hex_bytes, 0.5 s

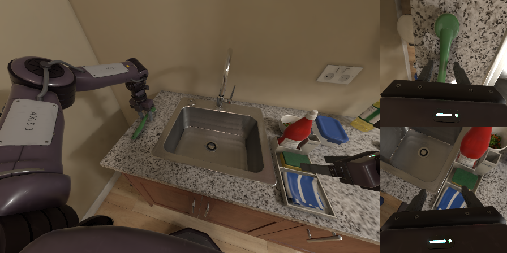R 373 337 184, -15 82 55, 96 0 27, 81. L -251 478 547, 0 100 1, 97 0 -25, 46. Base. Head 15 45. Camera 504, 0 71 71, 100 0 0

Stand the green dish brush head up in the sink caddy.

8008008008008008004267FA80083C800800800A71800800800800800
